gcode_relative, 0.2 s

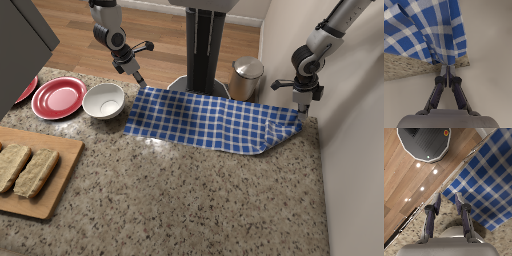R 474 -161 49, -12 15 -98, 71 70 2, 33. L 499 461 57, 20 41 -89, -90 43 -1, 2. Camera 925 139 632, -45 -8 -89, -21 98 1

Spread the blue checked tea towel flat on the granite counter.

T1 G91 G1 X-2.8 Y-0.4 Z-9.4 A0.4 B-0.4 C0.0 S33.0
T2 G91 G1 X0.0 Y0.0 Z0.0 A0.0 B0.0 C0.0 S0.0
